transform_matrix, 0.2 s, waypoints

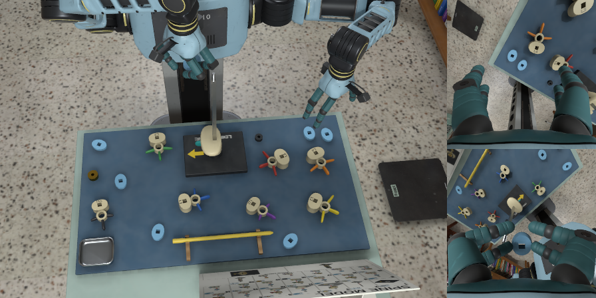R 379 -13 379, -1 0 -100, -69 -73 1, 17, tips 19 -16 108, 19 17 107, -19 22 109, -19 -21 109. L 352 344 179, 0 0 -100, 57 -82 0, 112, tips 19 66 131, 19 -66 131, -19 -66 131, -19 66 131. Base. Camera 1106 1 1219, -53 5 -85, 8 100 1
right matrix: 0.725 -0.688 -0.009 0.379 -0.688 -0.725 -0.004 -0.013 -0.004 0.009 -1.000 0.379; gripper: 0.017; thumb: 0.019 -0.016 0.108; index: 0.019 0.017 0.107; middle: -0.019 0.022 0.109; ring: -0.019 -0.021 0.109
left matrix: 0.819 0.574 0.001 0.352 0.574 -0.819 -0.002 0.344 0.000 0.002 -1.000 0.179; gripper: 0.112; thumb: 0.019 0.066 0.131; index: 0.019 -0.066 0.131; middle: -0.019 -0.066 0.131; ring: -0.019 0.066 0.131
base: 0.000 0.000 0.000

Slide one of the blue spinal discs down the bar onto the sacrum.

right matrix: 0.714 -0.700 0.003 0.387 -0.700 -0.714 -0.005 0.030 0.005 0.002 -1.000 0.368; middle: -0.019 0.017 0.107; ring: -0.019 -0.017 0.106
left matrix: 0.819 0.574 -0.004 0.352 0.574 -0.819 -0.008 0.345 -0.008 0.005 -1.000 0.179
